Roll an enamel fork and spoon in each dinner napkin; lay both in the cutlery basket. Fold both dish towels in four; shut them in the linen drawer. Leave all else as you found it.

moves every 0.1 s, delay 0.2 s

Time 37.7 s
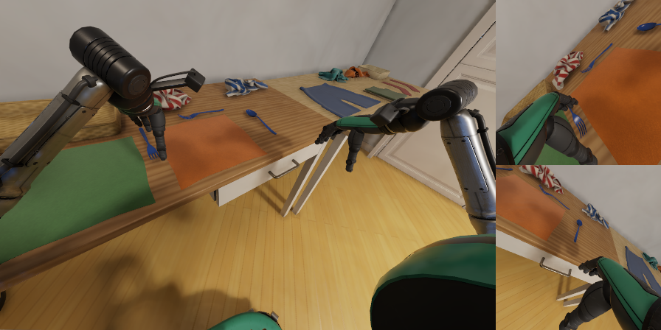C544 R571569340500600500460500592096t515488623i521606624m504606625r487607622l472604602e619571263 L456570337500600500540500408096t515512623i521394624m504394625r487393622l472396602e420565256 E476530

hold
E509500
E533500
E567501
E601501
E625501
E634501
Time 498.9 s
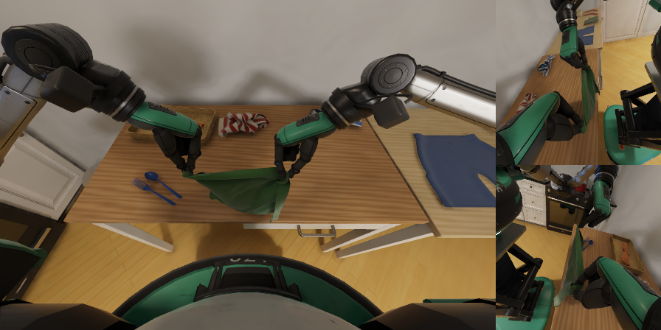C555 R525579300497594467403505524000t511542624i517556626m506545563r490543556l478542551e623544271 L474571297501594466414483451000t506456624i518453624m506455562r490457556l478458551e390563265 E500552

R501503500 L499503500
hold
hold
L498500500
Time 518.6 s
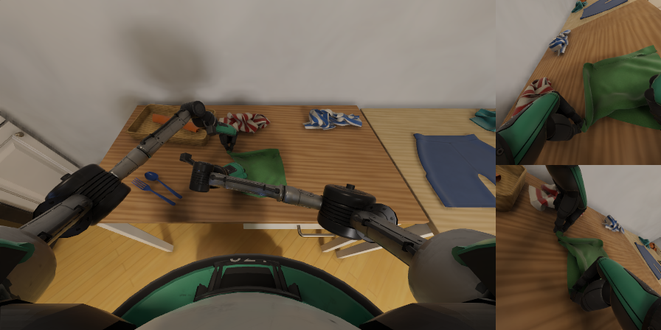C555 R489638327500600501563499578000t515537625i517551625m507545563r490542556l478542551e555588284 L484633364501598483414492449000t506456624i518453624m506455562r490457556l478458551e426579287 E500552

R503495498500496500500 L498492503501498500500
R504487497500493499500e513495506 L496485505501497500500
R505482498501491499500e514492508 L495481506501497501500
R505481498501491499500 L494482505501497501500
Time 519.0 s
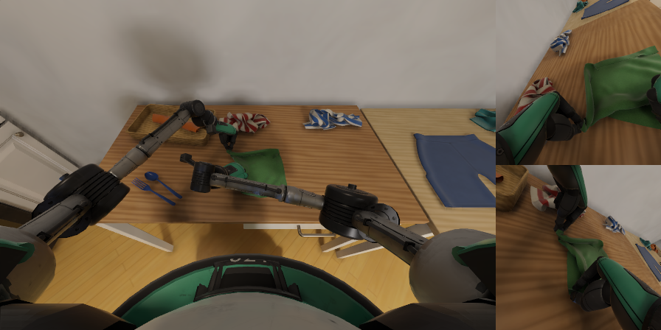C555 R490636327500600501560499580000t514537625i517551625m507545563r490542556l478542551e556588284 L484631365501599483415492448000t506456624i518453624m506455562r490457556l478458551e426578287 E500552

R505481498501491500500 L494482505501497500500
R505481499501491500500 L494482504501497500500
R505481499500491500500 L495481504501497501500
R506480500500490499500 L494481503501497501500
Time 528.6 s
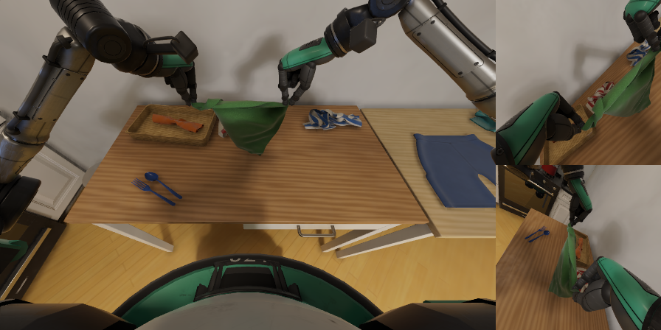C555 R527564344496600500409496542000t511538624i517550625m507545563r490542556l478542551e611548285 L468564343503599511476512404000t506456624i518454624m506455562r490457556l478458551e399564278 E500552

R488512484498502499500 L487511484496508500500
R488512484498503499500 L488511485496508500500
R488511484497503499500e500500500 L488511484496508501500
R487511484 L487510484496508501500
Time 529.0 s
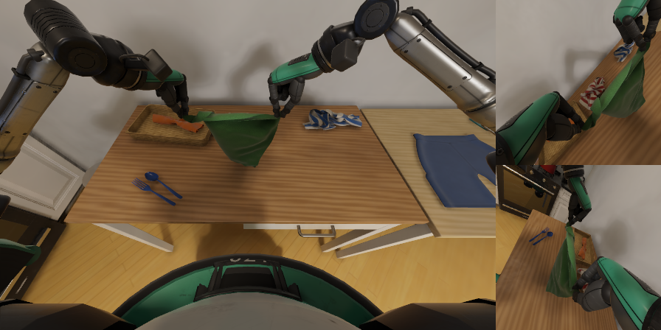C555 R522568338496600498410498544000t511538624i517550625m507545563r490542556l478542551e611549285 L463569337505600506466507406000t506456624i518454624m506455562r490457556l478458551e392564269 E500552

R488510484498502500500 L487510485496508500500
R489510485498503500500 L488510487496508500500
R490510486497503499500 L489509488496508500500
R491511488 L491508489497506500500
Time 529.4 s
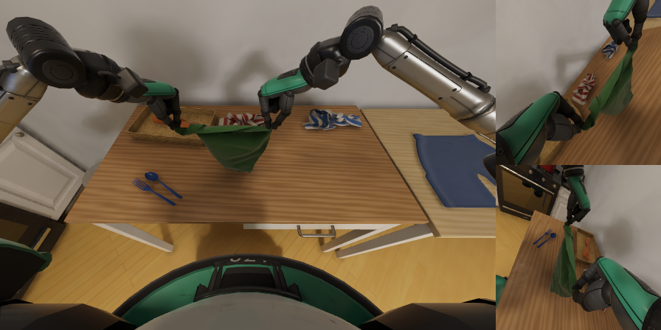C555 R517572331496600495412499547000t511538624i517550625m507545563r490542556l478542551e611550285 L458573330504600500457502410000t506455624i518454624m506455562r490457556l478458551e387561260 E500552

R493511491498501499500 L492508491498504500500e490489484
R494510493498500500500 L494508493498504500500
R495509494498500500500 L495508494498504499500
R496509495498501499500 L495508496498504499500
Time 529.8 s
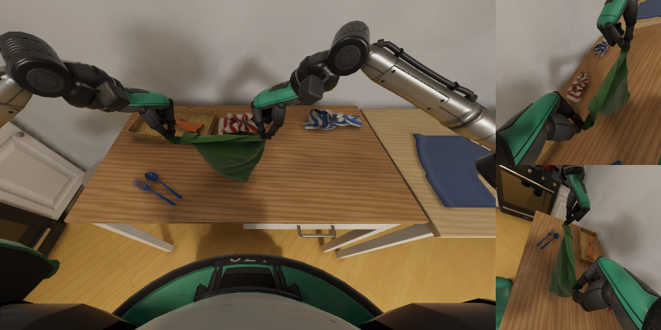C555 R513576327497600492412501548000t510538624i517550625m507545563r490542556l478542551e610552285 L455576326504600497450499413000t506455623i518454624m506455562r490457556l478458551e383558253 E500552

R497509496498501499500 L496508497498503499500
R499510498498500500500 L497509499498503500500
R501510500498500500500 L500509501498503500500
R504511503 L504510504499503500500
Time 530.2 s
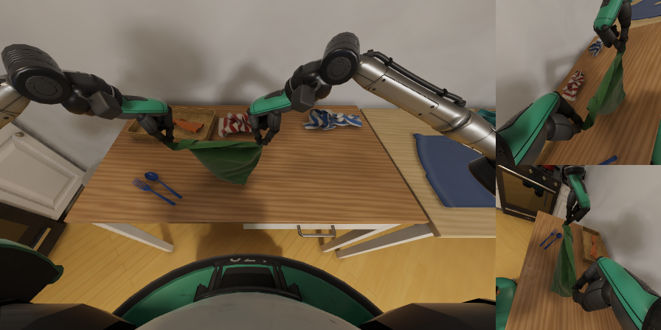C555 R512579325497599489412502548000t510538624i517550625m507545563r490542556l478542551e609553286 L453579324505600494447497415000t506455623i518454624m506455562r490457556l478458551e381555250 E500552

R507511506501501499500 L506511507501501500500
R510512509502501499500 L509512510
R512512511 L511512512502500500500
R514513512502500500500 L513512514502501500500
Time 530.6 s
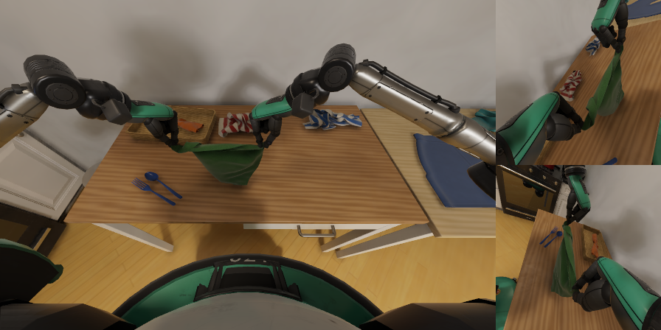C555 R513583327497599489413503548000t510538624i517550625m507545563r490542556l478542551e609554285 L455584326504600493445497417000t506455623i518454624m506455562r490457556l478458551e382558251 E500552

R514514513502500500500 L514512515502501500500
R515514514502500499500 L514513514502500500500
R515514515502501499500 L513513514503500500500
R515514514502501499500 L514513513
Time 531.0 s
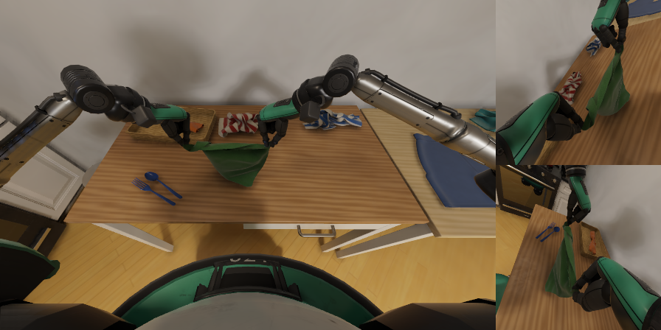C555 R518588332496600491412501548000t511538624i517550625m507545563r490542556l478542551e611556282 L460588332504600495444498417000t506455623i518454624m506455562r490457556l478458551e387565257 E500552

R515514514503500500500 L515513513503501500500
R515514513503500500500 L515514513503500500500
R515514513 L515515514503500500500
R515514513502501499500 L515515514503500500500
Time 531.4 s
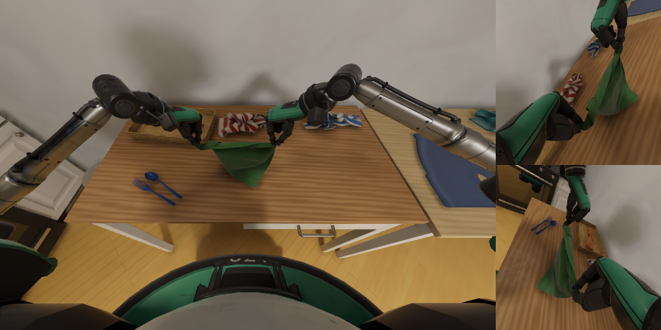C555 R524593338496600495412499548000t510538624i517550625m507545563r490542556l478542551e613557280 L466594337504600498444501417000t506455623i518454624m506455562r490457556l478458551e392570261 E500552

R514514513503501499500 L515515514503501500500
R514514513503500499500 L515516514503501500500
R513514512503500500500 L515516514503500500500
R513514512 L514516514503500500500
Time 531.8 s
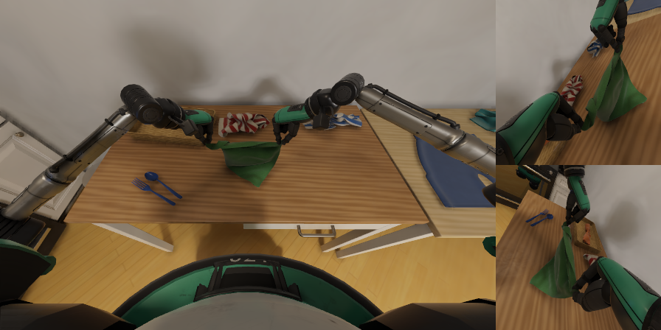C555 R530599344497600498413498549000t510538624i517550625m507545563r490542556l478542551e614558278 L472600343504600502444504417000t506455623i518454624m506455562r490457556l478458551e397575265 E500552

R512514511502500500500 L514515514503500500500
R511513510 L513515513
R510512509 L512515512
R508511509 L511515511
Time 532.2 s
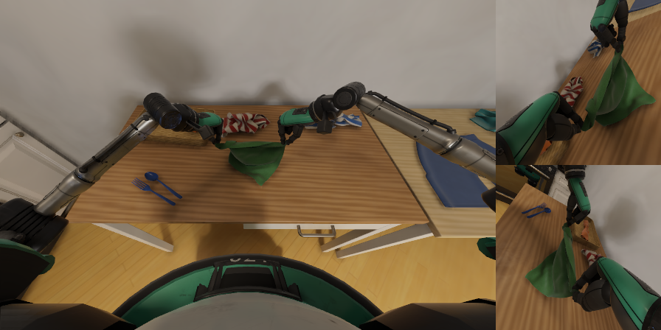C555 R535604349496600501413497548000t511538624i517550625m507545563r490542556l478542551e614559277 L477606349504600505445506417000t506455623i518454624m506455562r490457556l478458551e403579268 E500552

R507511508e499500502 L511515511
R507511507 L510514510
R508510507 L509513509
R507510507 L509513509
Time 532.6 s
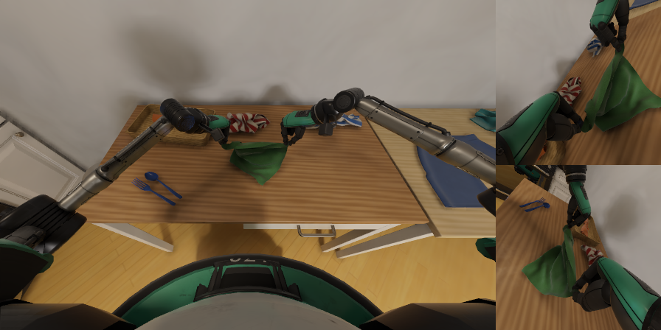C555 R538609352497600501412497548000t511538624i517550625m507545563r490542556l478542551e614560277 L482612354504600505444507417000t506455623i518454624m506455562r490457556l478458551e408582271 E500552

R506510507 L508514510
R506510507 L509514510
R507510507 L508513509
R505507504 L505508505
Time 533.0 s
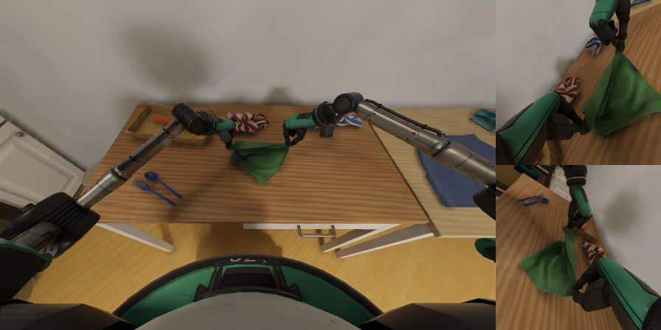C555 R541613355496600501413496548000t511538624i517550625m507545563r490542556l478542551e613561277 L486618358504600505444507417000t506451622i519460622m506454562r490457556l478458551e413583274 E500552

L502503502t510487496
hold
hold
R500499500
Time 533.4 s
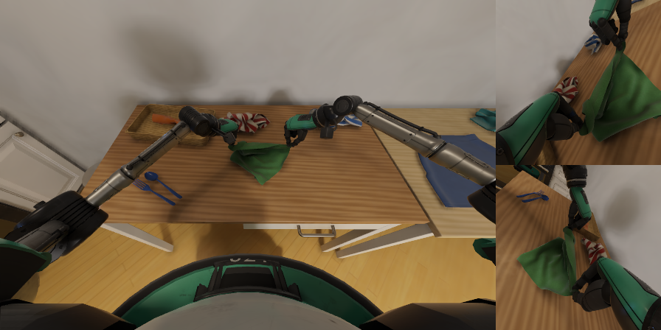C555 R542616357496600501413496548000t511538624i517550625m507545563r490542556l478542551e612562277 L487621360504600506444507417000t506450622i519461621m506454562r490457556l478458551e416584275 E500552

hold
hold
R500499500
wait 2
R501499500
hold
Lt510491497i501504498m500501501l500500501
Lt508508502i498487504m500503504r500502504l500500503
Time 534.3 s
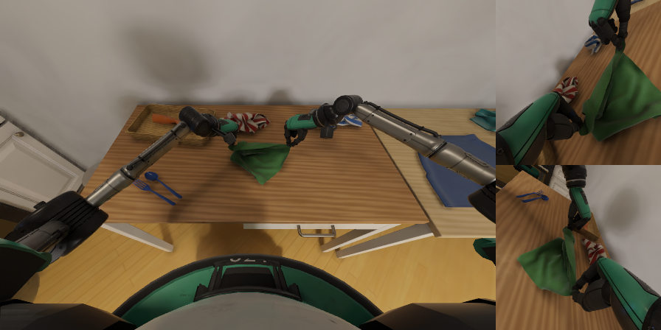C555 R542616357497600501413496548000t511538624i517550625m507545563r490542556l478542551e612562277 L488621360504600506444507417000t506450622i519461621m506454562r490457556l478458551e416585275 E500552

R500500500 Lt507521503i497470505m500503509r500503508l501502506
Lt505534503i496466505m500502510r500502506l501503507
Lt506538503i496462505
Lt510529500i498469500m500500504r500500502
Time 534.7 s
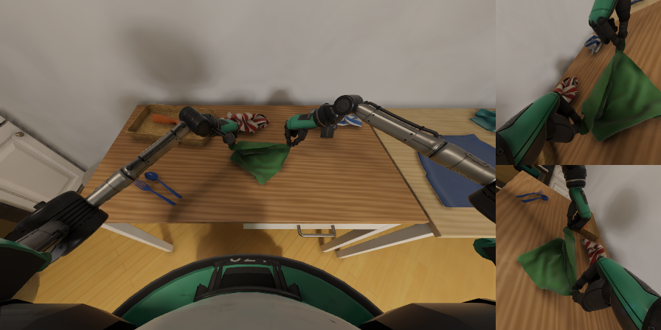C555 R542615357497600501413496548000t511538624i517550625m507545563r490542556l478542551e612562277 L488621360504600506444507417000t506453621i519457620m506457568r490460562l479460555e416585275 E500552

Lt504508499i499490499m500500502r500500502l500500502
Lt502499500i500499500r500500502
Lt499496501r500500502
hold
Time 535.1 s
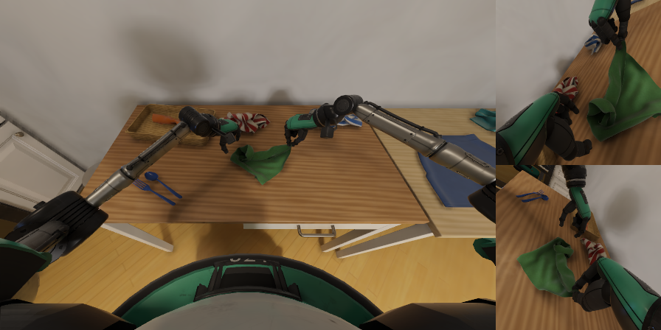C555 R542616357497600501413497548000t511538624i517550625m507545563r490542556l478542551e612562277 L487621360504600506444507417036t516488624i515418625m506457574r490460565l479461559e416585275 E500552

Lt500498500
Li500501500
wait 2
L496493499
L493487497
L490484497
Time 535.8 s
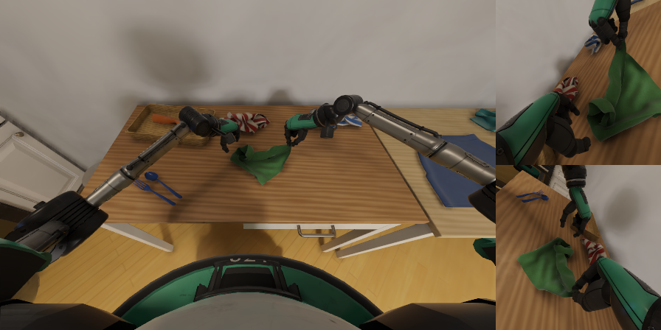C555 R542616357497600501413497548000t511538624i517550625m507545563r490542556l478542551e612562277 L487621360504600506444507417029t515484624i515422625m506457574r490460566l479461560e416585275 E500552

L491486496
L494491498
L498496499
hold
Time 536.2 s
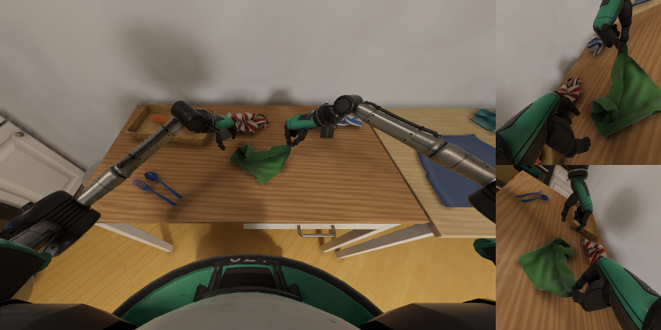C555 R542615357497600501413496548000t511538624i517550625m507545563r490542556l478542551e612562277 L484615359504600506444507417029t515484624i515422625m506457574r490460566l479461560e413583274 E500552

hold
R496487497501500500500
R493475495
R491468494501500501500
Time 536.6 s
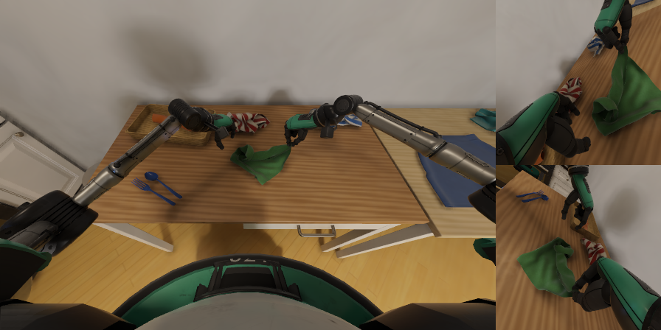C555 R542615357497600501413497548000t511538624i517550625m507545563r490542556l478542551e612562277 L484614358504600506444507417029t515484624i515422625m506457574r490460566l479461560e412583274 E500552

R491470494
R491470495500500501500
R491469496500500501500
R491468496500500501500
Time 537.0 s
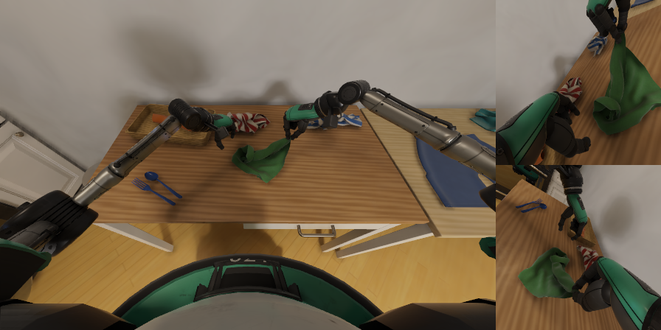C555 R539603355496600503413495548000t511538624i517550625m507545563r490542556l478542551e614559277 L484614358504600506444507417029t515484624i515422625m506457574r490460566l479461560e412583274 E500552

R491467495501500502500
R492466495501500502500e503487502
R492464496501500503500e502487503
R492461496501500503500
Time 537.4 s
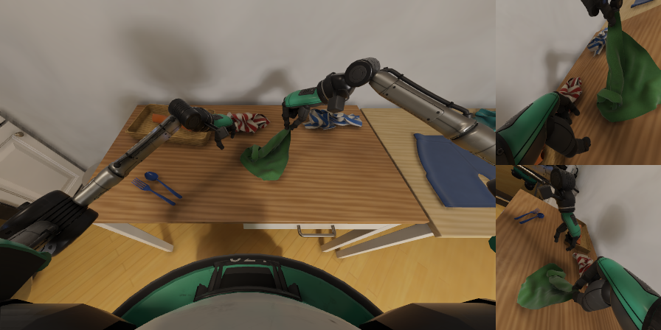C555 R535590353493600504413492548000t511538624i517550625m507545563r490542556l478542551e614556279 L484614358504600506444507417029t515484624i515422625m506457574r490460566l479461560e412583274 E500552

R491460497502500503500
R491460498502500503500
R491461498502500503500
R492463498502500503500
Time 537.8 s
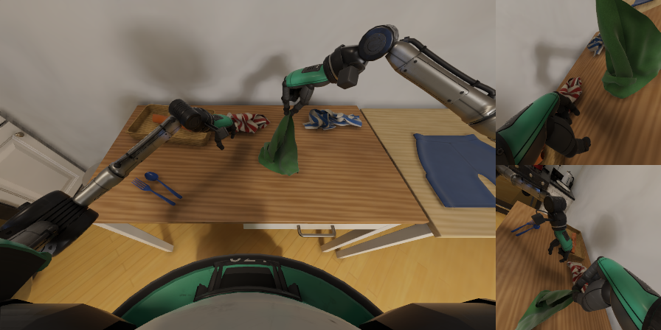C555 R531574352490599506413488548000t511538624i517550625m507545563r490542556l478542551e614551280 L484615358504600506444507417029t515484624i515422625m506457574r490460566l479461560e412583274 E500552

R493464497501500504500
R494466498501500504500
R496468499502500504500
R497470500503500504500
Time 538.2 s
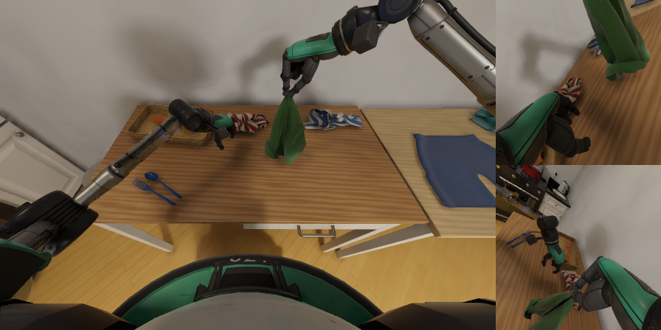C555 R528559351485598508414483548000t511538624i517550625m507545563r490542556l478542551e613548283 L484615358504600506444507417029t515484624i515422625m506457574r490460566l479461560e412583274 E500552

R498472500503500504500
R498472499502500505500
R498472499502500505500e500491502
R498472499502500504500
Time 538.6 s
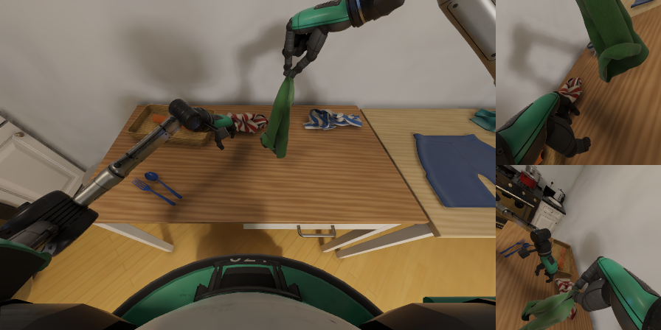C555 R527547351479597512415476547000t511538624i517550625m507545563r490542556l478542551e612545285 L484615358504600506444507417029t515484624i515422625m506457574r490460566l479461560e412583274 E500552

R498474499502500504500
R499483499
R500493500501500501500
hold
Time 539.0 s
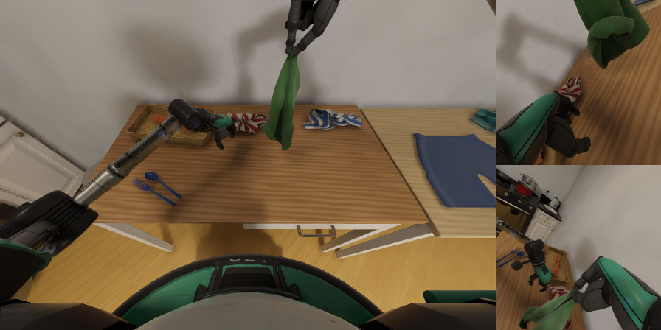C555 R526536350473595514417470547000t511538624i517550625m507545563r490542556l478542551e612542286 L484615358504600506444507417029t515484624i515422625m506457574r490460566l479461560e412583274 E500552

hold
hold
hold
R499500499
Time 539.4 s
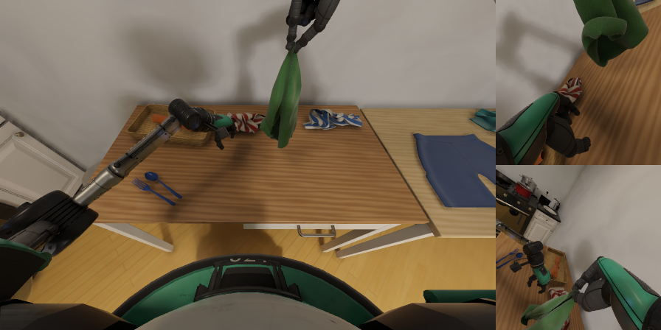C555 R526535350473595515417469546000t511538624i517550625m507545563r490542556l478542551e612541286 L484615358504600506444507417029t515484624i515422625m506457574r490460566l479461560e412583274 E500552

hold
hold
hold
hold
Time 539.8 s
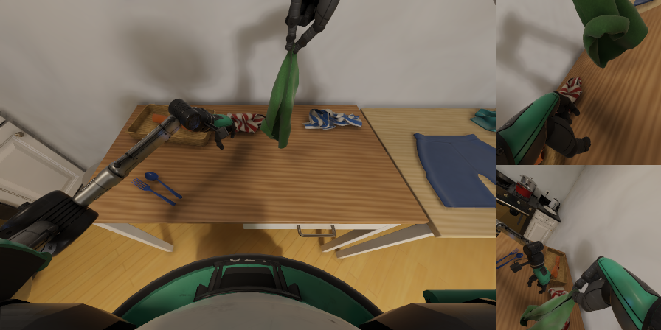C555 R525535350473595515417469546000t511538624i517550625m507545563r490542556l478542551e612541286 L484615358504600506444507417029t515484624i515422625m506457574r490460566l479461560e412583274 E500552

hold
hold
hold
hold
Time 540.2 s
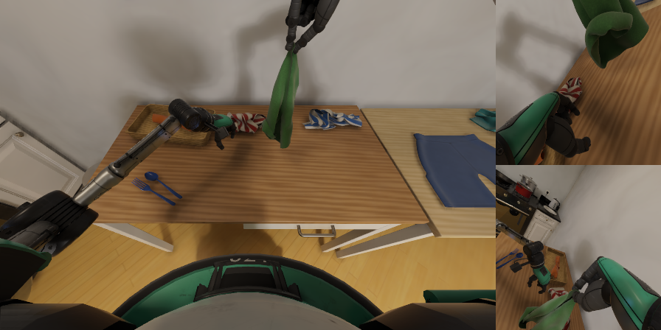C555 R525535350473595515417469546000t511538624i517550625m507545563r490542556l478542551e612541286 L484615358504600506444507417029t515484624i515422625m506457574r490460566l479461560e412583274 E500552

hold
hold
hold
hold
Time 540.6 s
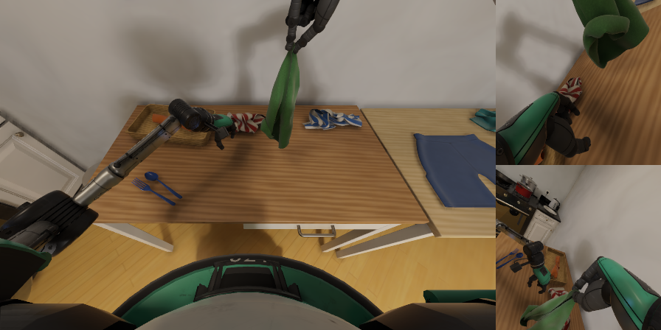C555 R525535350473595515417469546000t511538624i517550625m507545563r490542556l478542551e612541286 L484615358504600506444507417029t515484624i515422625m506457574r490460566l479461560e412583274 E500552

hold
hold
hold
hold
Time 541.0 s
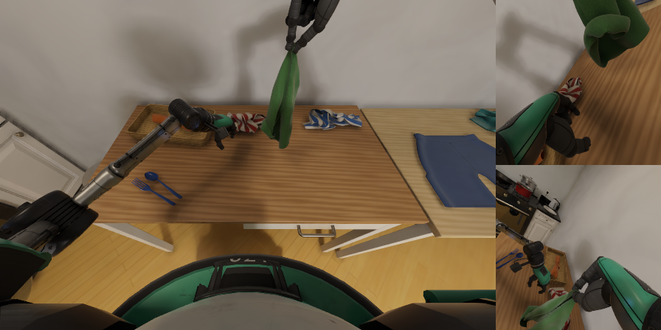C555 R525535350473595515417469546000t511538624i517550625m507545563r490542556l478542551e612541286 L484615358504600506444507417029t515484624i515422625m506457574r490460566l479461560e412583274 E500552

hold
hold
hold
hold
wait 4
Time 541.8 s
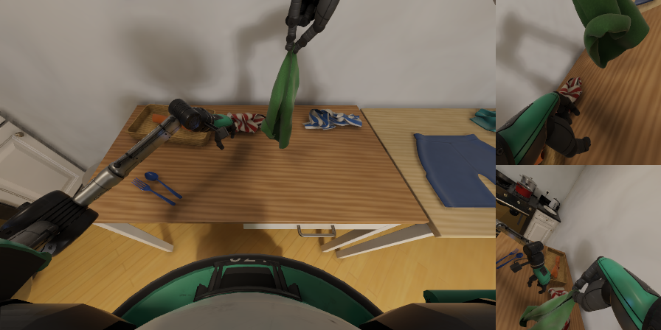C555 R525535350473595515417469546000t510538624i517549625m507545563r490542556l478542551e612541286 L484615358504600506444507417029t515484624i515422625m506457574r490460566l479461560e412583274 E500552

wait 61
L500498496499497492500t500496500i500504500
L500496492497494485500t500490500i500510500
L500494489496493482500t500495500i500506500
L500493488496493482500t500495499i500505499m500500499r500500499l500500499
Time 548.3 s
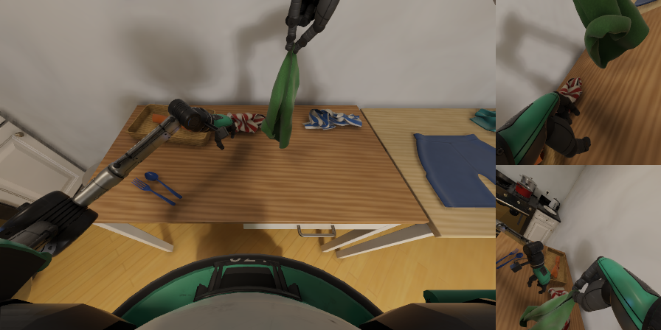C555 R525535350473595515417469546000t510538624i517549625m507545563r490542556l478542551e612541286 L484614358507600505446509416028t515483624i515423625m506457574r490460566l479461560e412583273 E500552

L500494488496492481500t500499500i500501500m500500501r499500500
L500495489496492481500t500497500i500504500
L500495490496492482500i500502501m500500501r500500501l501500500
L500495489496493482500t500499500
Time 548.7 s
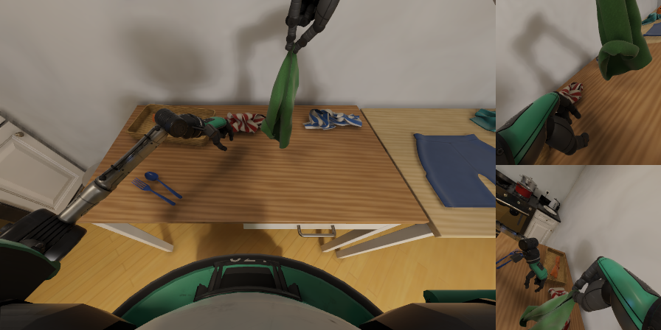C555 R525535350473595515417469546000t510538624i517549625m507545563r490542556l478542551e612541286 L485612353533595502458517411017t515476624i515431625m506457574r490460566l478461559e408586265 E500552

L500496489496493482500t500493499i500506499m500500499r500500499
L500496489496493482500t500499500i500502500r500500499
L500495489496492481500t500497500i500505499
L501495488496492481500t500492498i501509498m500500498r500500498l500500498
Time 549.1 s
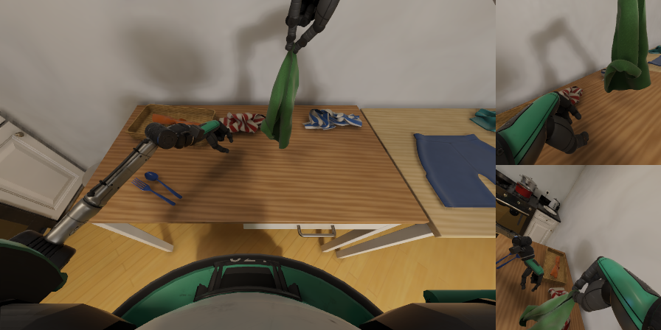C555 R525535350473595515417469546000t510538624i517549625m507545563r490542556l478542551e612541286 L486609349556583502473521406013t515474624i515433625m506457574r490460566l479461559e406589255 E500552

L503496488496493482500t500501500i500499500m500500501r500500501l500500501
L506496489496493482500t500502501r500500501l500500501
L509497490496493482500
L512497491496493483500
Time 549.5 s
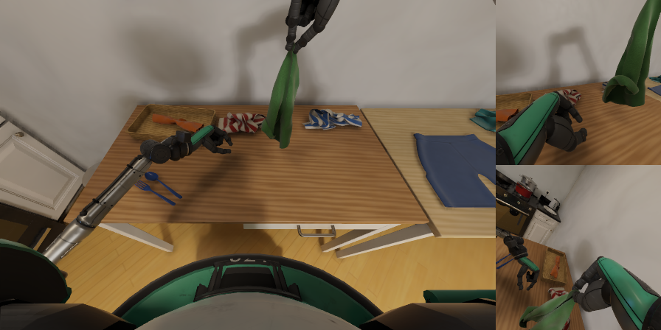C555 R525535350473595515417469546000t510538624i517549625m507545563r490542556l478542551e612541286 L487607344575566506489521403004t515467623i516441624m506457573r490460565l479461558e405592246 E500552

L516497491497493483500
L518496491497493483500
L519496491496493483500
L519496492496493483500
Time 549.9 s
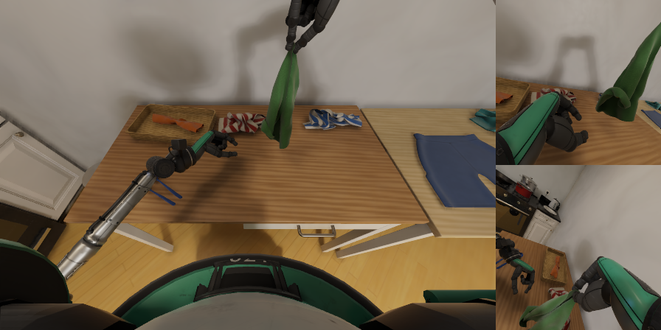C555 R525535350473595515417469546000t510538624i517549625m507545563r490542556l478542551e612541286 L492605341588546511504516401011t515472625i515435625m506457575r490460566l479461560e411596237 E500552

L518497491497492483500
L518497491497492483500
L518497492496493483500
L518498494496494484500
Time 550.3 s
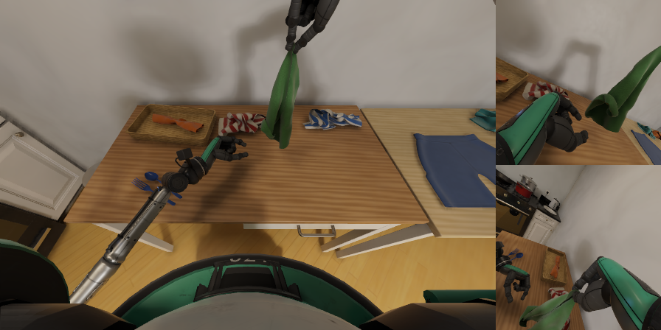C555 R525535350473595515417469546000t510538624i517549625m507545563r490542556l478542551e612541286 L500603338595524519517509402011t515472625i515435625m506457575r490460566l479461560e421601229 E500552

R500500500 L517499495498496490500
L516498497499498496500
L516498499500500499500
L515499500
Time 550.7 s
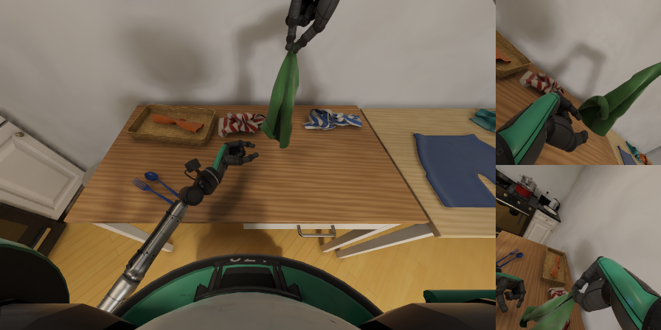C555 R525535350473595515417469546000t510538624i517549625m507545563r490542556l478542551e612541286 L507601335596505527527500404011t515472625i515435625m506457575r490460566l479461560e430604224 E500552

L515500500
L514501500
L509501500
hold
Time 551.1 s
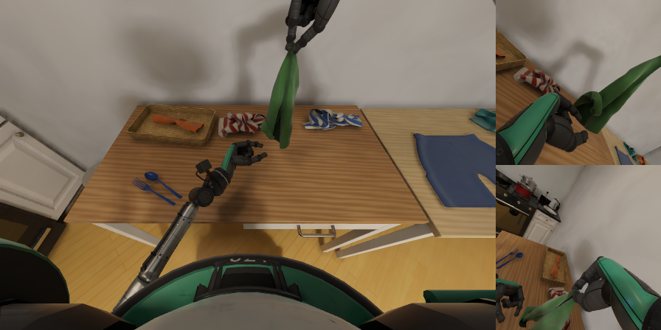C555 R525535350473595515417469546000t510538624i517549625m507545563r490542556l478542551e612541286 L514601335596504527527500404011t515472625i515435625m506457575r490460566l479461560e438605223 E500552

hold
hold
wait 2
L504501502
L508502504
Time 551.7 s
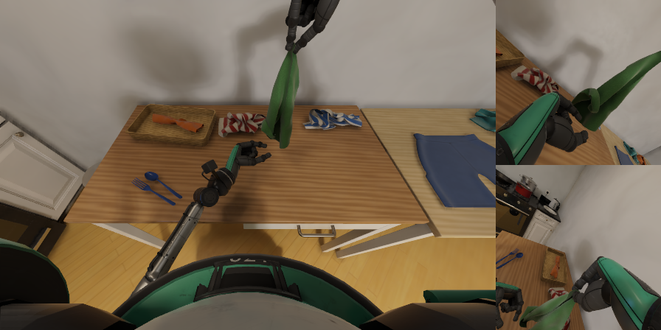C555 R525535350473595515417469546000t510538624i517549625m507545563r490542556l478542551e612541286 L516601335596504527527500404011t515472625i515435625m506457575r490460566l479461560e440606223 E500552

L510502505
L510502505
L510501505
L510501504
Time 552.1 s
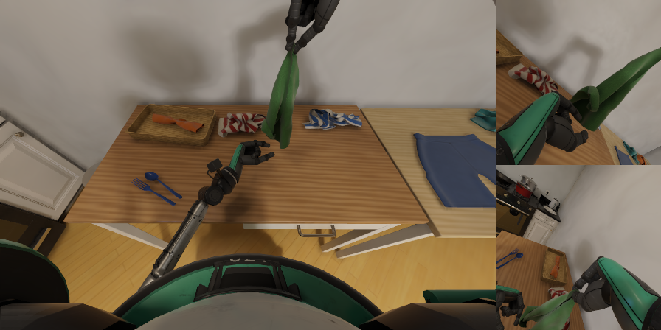C555 R525535350473595515417469546000t510538624i517549625m507545563r490542556l478542551e612541286 L519602337596504526527500404011t515472625i515435625m506457575r490460566l479461560e442606225 E500552

L510501503
L509500503
L509499503
L509499503
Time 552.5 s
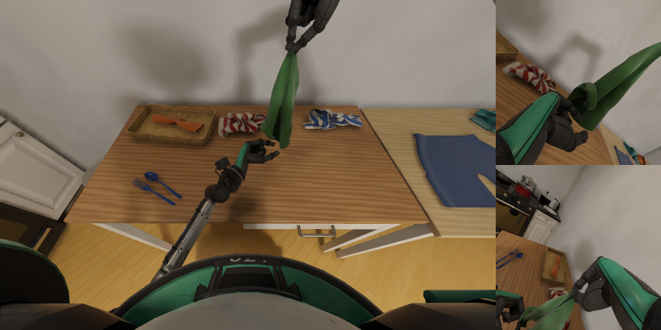C555 R525535350473595515417469546000t510538624i517549625m507545563r490542556l478542551e612541286 L523602338596504527527500404011t515472625i515435625m506457575r490460566l479461560e446607227 E500552

L510499502
L509500502
L509500502
L509500503
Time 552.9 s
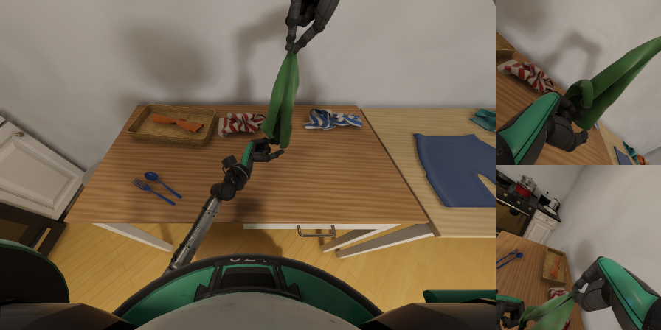C555 R525535350473595515417469546000t510538624i517549625m507545563r490542556l478542551e612541286 L527602340596504527527500404011t515472625i515435625m506457575r490460566l479461560e450607228 E500552

L506500502
hold
hold
hold
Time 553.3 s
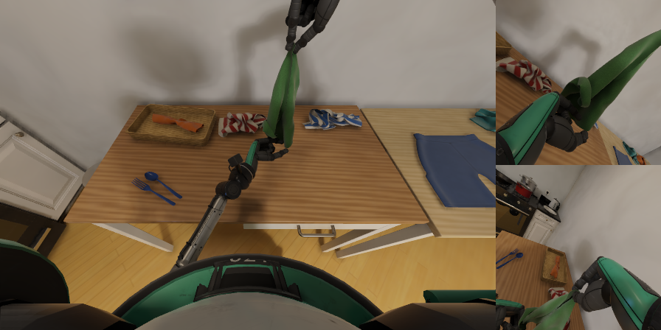C555 R525535350473595515417469546000t510538624i517549625m507545563r490542556l478542551e612541286 L530602341596504527527500404011t515472625i515435625m506457575r490460566l479461560e453607229 E500552

hold
hold
hold
hold
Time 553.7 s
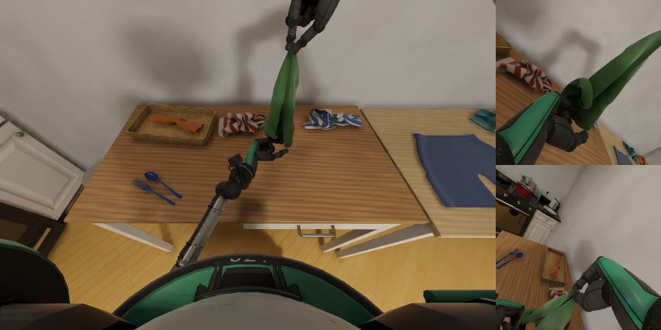C555 R525535350473595515417469546000t510538624i517549625m507545563r490542556l478542551e612541286 L530602341596504527527500404011t515472625i515435625m506457575r490460566l479461560e453607229 E500552

hold
hold
hold
hold
